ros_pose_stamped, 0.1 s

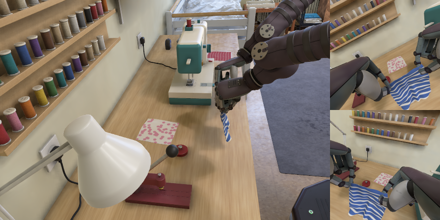R 663 -33 167, 14 47 -87, 99 0 16, 0, tips 14 35 140, 15 45 142, 7 38 65, -9 37 58, -23 36 52. L 659 81 176, 15 -21 -97, -99 0 -15, 0, tips 14 -36 140, 15 -46 142, 7 -37 65, -9 -36 58, -23 -35 52. Camera 677 841 674, 20 -81 -55, -98 -19 -8
right_pose: {position: {x: 0.6632, y: -0.0331, z: 0.1673}, orientation: {x: -0.670, y: -0.697, z: -0.224, w: 0.118}}
right_gripper: {position: 0.0000}
right_thumb: {thumb_x: 0.0143, thumb_y: 0.0346, thumb_z: 0.1401}
right_index: {index_x: 0.0149, index_y: 0.0454, index_z: 0.1422}
right_middle: {middle_x: 0.0071, middle_y: 0.0377, middle_z: 0.0654}
right_ring: {ring_x: -0.0088, ring_y: 0.0369, ring_z: 0.0576}
right_little: {little_x: -0.0230, little_y: 0.0356, little_z: 0.0519}
left_pose: {position: {x: 0.6594, y: 0.0810, z: 0.1759}, orientation: {x: 0.696, y: -0.706, z: 0.127, w: 0.019}}
left_gripper: {position: 0.0000}
left_thumb: {thumb_x: 0.0135, thumb_y: -0.0363, thumb_z: 0.1398}
left_index: {index_x: 0.0149, index_y: -0.0462, index_z: 0.1418}
left_middle: {middle_x: 0.0071, middle_y: -0.0373, middle_z: 0.0654}
left_ring: {ring_x: -0.0088, ring_y: -0.0364, ring_z: 0.0576}
left_little: {little_x: -0.0233, little_y: -0.0353, little_z: 0.0521}

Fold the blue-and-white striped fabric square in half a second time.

right_pose: {position: {x: 0.7010, y: -0.0339, z: 0.1532}, orientation: {x: -0.673, y: -0.697, z: -0.218, w: 0.122}}
right_gripper: {position: 0.0003}
right_thumb: {thumb_x: 0.0161, thumb_y: 0.0456, thumb_z: 0.1371}
right_index: {index_x: 0.0168, index_y: 0.0329, index_z: 0.1366}
right_middle: {middle_x: 0.0071, middle_y: 0.0376, middle_z: 0.0652}
left_pose: {position: {x: 0.6979, y: 0.0809, z: 0.1619}, orientation: {x: 0.697, y: -0.706, z: 0.125, w: 0.026}}
left_thumb: {thumb_x: 0.0159, thumb_y: -0.0466, thumb_z: 0.1367}
left_index: {index_x: 0.0168, index_y: -0.0341, index_z: 0.1362}
left_middle: {middle_x: 0.0068, middle_y: -0.0373, middle_z: 0.0660}
left_ring: {ring_x: -0.0088, ring_y: -0.0364, ring_z: 0.0575}
left_little: {little_x: -0.0228, little_y: -0.0350, little_z: 0.0523}
